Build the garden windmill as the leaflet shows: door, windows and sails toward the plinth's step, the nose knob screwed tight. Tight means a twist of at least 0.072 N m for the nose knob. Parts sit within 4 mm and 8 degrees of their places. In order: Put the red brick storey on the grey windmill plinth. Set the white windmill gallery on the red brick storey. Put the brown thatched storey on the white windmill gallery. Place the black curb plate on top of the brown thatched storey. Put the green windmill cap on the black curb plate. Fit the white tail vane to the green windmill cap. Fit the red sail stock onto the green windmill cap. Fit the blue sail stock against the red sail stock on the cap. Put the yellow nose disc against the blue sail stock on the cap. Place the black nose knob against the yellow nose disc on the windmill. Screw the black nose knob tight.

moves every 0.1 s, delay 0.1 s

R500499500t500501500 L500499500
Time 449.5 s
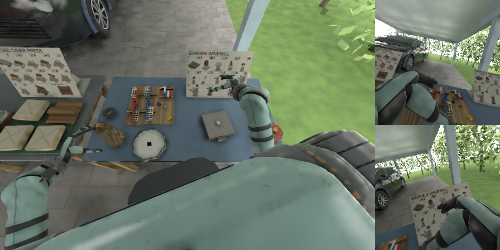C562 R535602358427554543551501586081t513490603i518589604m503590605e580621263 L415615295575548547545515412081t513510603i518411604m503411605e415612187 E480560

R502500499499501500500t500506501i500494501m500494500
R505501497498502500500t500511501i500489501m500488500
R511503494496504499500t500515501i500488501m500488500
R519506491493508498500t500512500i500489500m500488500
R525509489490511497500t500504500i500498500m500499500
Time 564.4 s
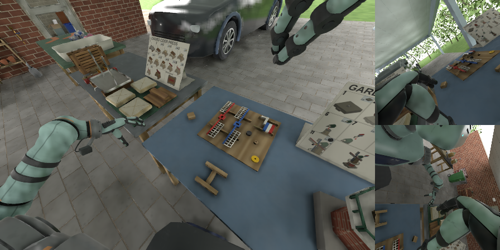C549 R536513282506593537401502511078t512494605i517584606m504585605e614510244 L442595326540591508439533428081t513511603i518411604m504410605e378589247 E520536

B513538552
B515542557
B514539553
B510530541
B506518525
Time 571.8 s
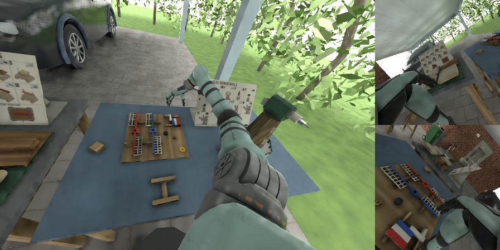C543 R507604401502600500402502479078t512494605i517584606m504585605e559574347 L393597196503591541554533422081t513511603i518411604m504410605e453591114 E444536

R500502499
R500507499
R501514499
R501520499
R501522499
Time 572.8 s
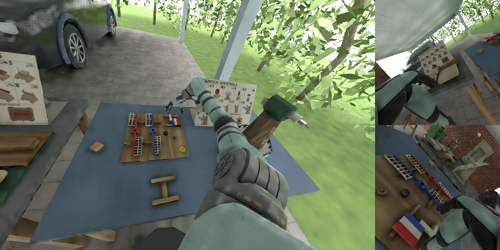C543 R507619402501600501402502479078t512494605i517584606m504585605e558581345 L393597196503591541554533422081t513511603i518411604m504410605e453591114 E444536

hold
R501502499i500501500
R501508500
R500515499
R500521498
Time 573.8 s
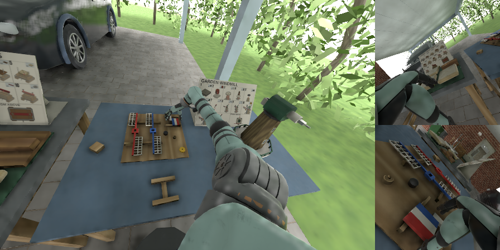C543 R507632402501600500402501479078t512494605i518585606m504585605e555587343 L393597196503591541554533422081t513511603i518411604m504410605e453591114 E444536

hold
Rt501502500m500497500
Rt501504500i500497500m500495500
Rt500504500
Rt500504500m500495500
Rt500504500i500497500m500495500
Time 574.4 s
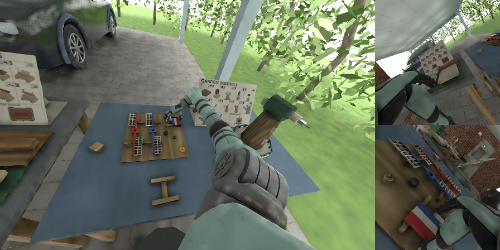C543 R507633401501600500402502479071t513498605i517582606m504581605e554587343 L393597196503591541554533422081t513511603i518411604m504410605e453591114 E444536

Rt500504500i500496500m500495500
Rt500503500m500495500
Rt500503500i500497500m500495500
Rt500503500i500497500m500495500
Rt500503500m500495500
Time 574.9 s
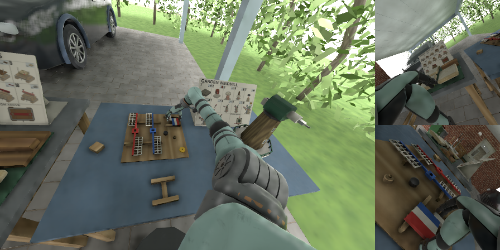C543 R507633401501600501402502479061t513503605i517578606m504574605e555587343 L393597196503591541554533422081t513511603i518411604m504410605e453591114 E444536

Rt500503500i500497500m500495500
Rt500503500i500497500m500495500
Rt500498500i500497500m499500500
R501497499i500497500
R501494499i500497500m500501500
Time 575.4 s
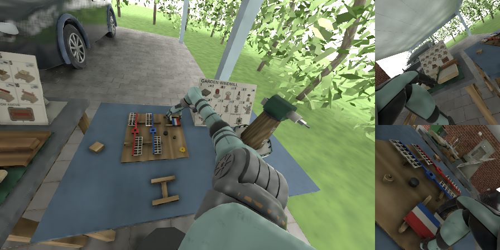C543 R507633401501600500402502479055t513504605i517573606m503569606e555587343 L393597196503591541554533422081t513511603i518411604m504410605e453591114 E444536

R501490499i500497500
R500487499t500499500i500497500
R500486499i500497500
R501487499i500496500
R502490499t500499500i500496500
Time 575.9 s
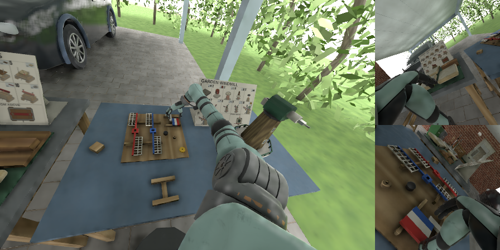C543 R507628401501600501402502479054t513503605i517569606m504570606e556585343 L393597196503591541554533422081t513511603i518411604m504410605e453591114 E444536

R501493499i501495500
Rt500499500i501495500
Rt500499500i500494500
Rt500499500i500494500
Rt500499500i500493500
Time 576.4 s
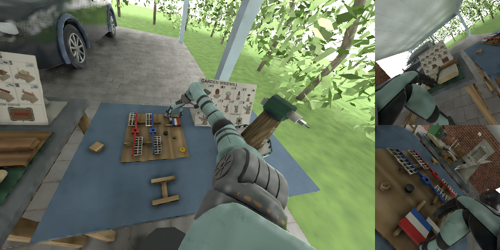C543 R507625401502600500402502479051t513502605i518561606m504570606e557584344 L393597196503591541554533422081t513511603i518411604m504410605e453591114 E444536

Rt500499500i500493500
Rt500499500i500493500
Rt500499500i500493500
Rt500503500i500513501m500505500
R501497499t500498500i500524500m500510500
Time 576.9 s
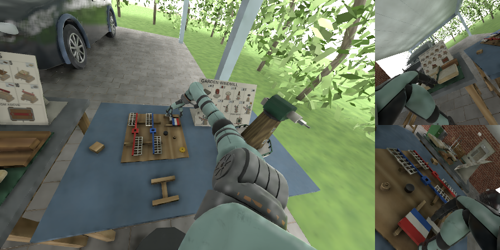C543 R507625401501600500402502479048t513500605i518552606m504570606e557584344 L393597196503591541554533422081t513511603i518411604m504410605e453591114 E444536

R501495499t500493500i500531499m500515500
R500493499
R500491499i500512499
R500489499
R500489499
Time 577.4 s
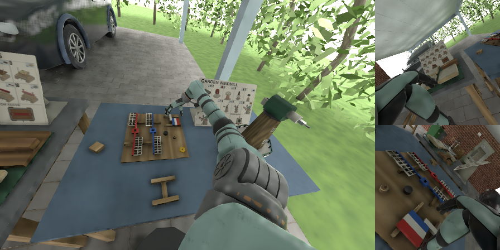C543 R507622401502600501402502479078t512494605i518585606m504585606e557583344 L393597196503591541554533422081t513511603i518411604m504410605e453591114 E444536

R500490499
R500492499
R500494499
R501495500
R501497500
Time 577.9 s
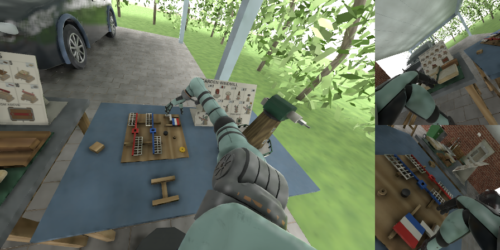C543 R507619401501600501402502479079t513494605i518585606m504585606e558582345 L393597196503591541554533422081t513511603i518411604m504410605e453591114 E444536

hold
hold
R500501498
R501505498
R502509499500501500500
R502513499
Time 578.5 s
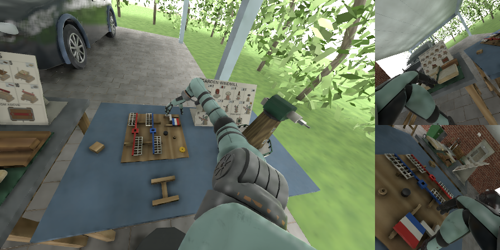C543 R507620401501600500402502479079t513494605i518585606m504585606e558582344 L393597196503591541554533422081t513511603i518411604m504410605e453591114 E444536

R501517499500501500500
R501519500
R501516500500501500500
R501512500
R500507499
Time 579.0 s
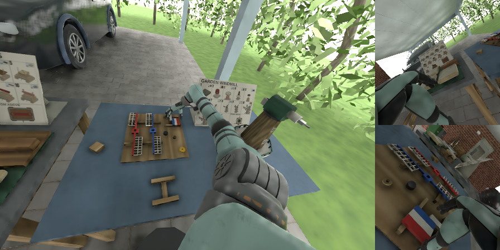C543 R508630401502600500402501481079t513494605i518585606m504585606e556586343 L393597196503591541554533422081t513511603i518411604m504410605e453591114 E444536

R500503499
hold
hold
Rt500502500m500498500
Rt500504500i500497500m500496500
Rt500504500
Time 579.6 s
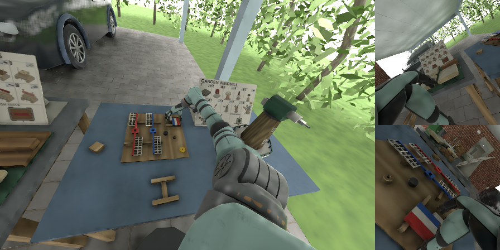C543 R508632402502600500402502481077t513495605i518585606m504584606e555587343 L393597196503591541554533422081t513511603i518411604m504410605e453591114 E444536

Rt500504500m500496500
Rt500504500i500497500m500496500
Rt500504500i500496500m500496500
Rt500504500m500495500
Rt500504500i500497500m500495500
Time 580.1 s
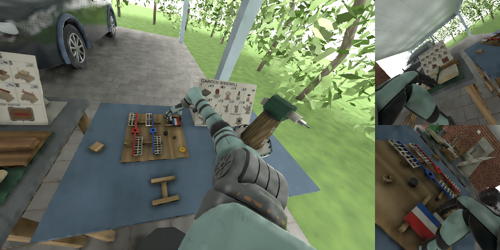C543 R508632402502600500402502481065t513502605i518579606m504578606e555587343 L393597196503591541554533422081t513511603i518411604m504410605e453591114 E444536

Ri500497500m500495500
Rt500504500m500495500
Ri500497500m500495500
Rt500503500i500497500m500495500
Rt500503500i500497500m500495500
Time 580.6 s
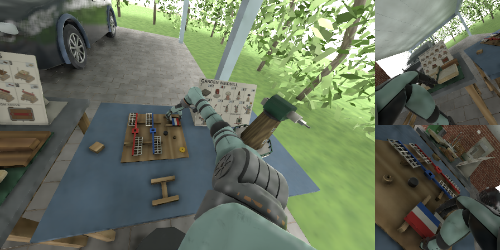C543 R508632402502600500402502481055t513506605i518575606m504571606e555587343 L393597196503591541554533422081t513511603i518411604m504410605e453591114 E444536

Rt500499500i500497500m500500499
Ri500497500m500501500
R500497499i500497500
R500495499t500499500i500496500
R501491499
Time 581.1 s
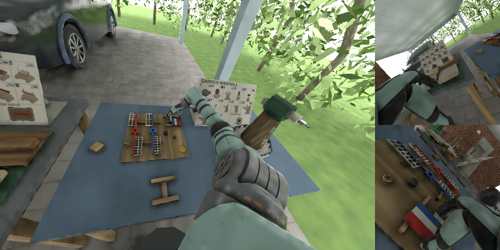C543 R507632402502600500402502481053t513505605i518571606m504571606e555587343 L393597196503591541554533422081t513511603i518411604m504410605e453591114 E444536

R501488499i500497500
R501486499t500503500i500500499m500499500
R501486499t500510500i500496499m500497499
R500489499t501516499i500493499m500495499
R500492499t501515499i500491499m500495499
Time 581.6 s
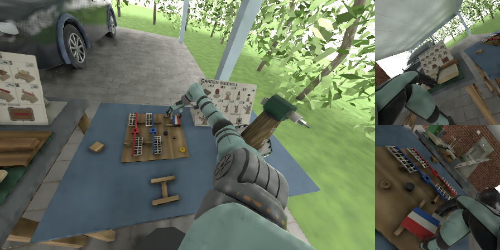C543 R508626401502600500402502481051t513506605i518569605m504570605e557585343 L393597196503591541554533422081t513511603i518411604m504410605e453591114 E444536

Rt501515498i500489499m500493499
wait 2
Rt501515499
R501497499 L501498499
R500492499e500496500 L501493499e499486494
R500484499501501501500e499485499 L501484499e498469489
